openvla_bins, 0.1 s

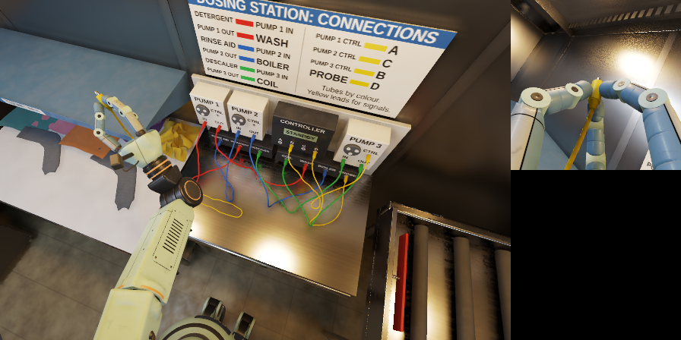R -312 -138 504, -56 -80 -23, 77 -60 22, 9, tips 0 -13 145, 11 6 145, -11 6 145. Base. Camera 1909, -2 -48 -88

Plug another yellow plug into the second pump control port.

128 126 126 129 128 129 0 128 127 128 129 129 129 127 129 128 128 128 128
